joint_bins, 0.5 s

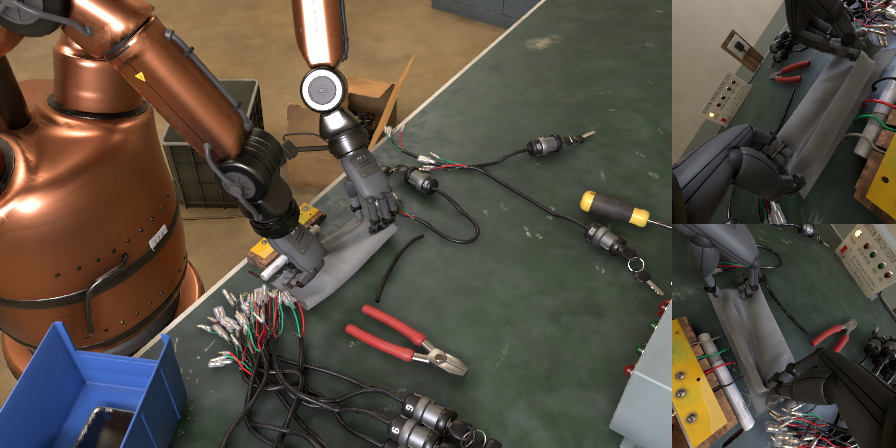R joints -41 64 -21 95 10 19 8, 449 98 34, -42 0 -91, 88 26 -40, 0, tips 13 39 105, 23 41 105, 2 39 106, -11 38 103. L joints 40 44 18 121 2 -19 -55, 464 258 14, 2 0 -100, -97 26 -2, 24, tips 12 -21 105, 17 -58 105, 3 -58 105, -11 -58 103. Torso joints 78. Camera 933 -371 755, -47 55 -69, 79 61 -5

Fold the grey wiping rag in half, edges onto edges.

150 143 140 88 131 185 122 0 128 128 128 128 128 128 128 128 128 128 128 128 128 128 128 128 128 128 128 78 128 128 128 128 128 128 128 128 128 128 128 128 128
